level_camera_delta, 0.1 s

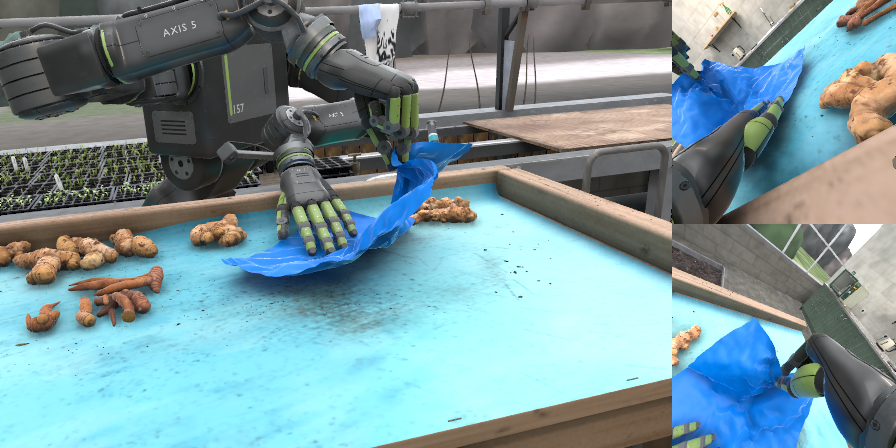R 66 144 693, 16 99 -5, 95 -17 -27, 0, tips 14 41 125, 16 52 126, 6 45 63, -10 43 56, -22 41 51. L -60 315 822, 7 98 -21, -28 22 93, 30, tips 55 -104 74, 26 -142 98, 4 -155 101, -17 -144 99, -39 -123 85. Camera 1181, -1 31 95, 100 5 0

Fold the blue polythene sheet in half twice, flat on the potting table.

R475495514497499490500t503520492i504481492m500500500r500500500l501499501 L500501500501500500499t500500501i501501501m500501501r500501500l500501501
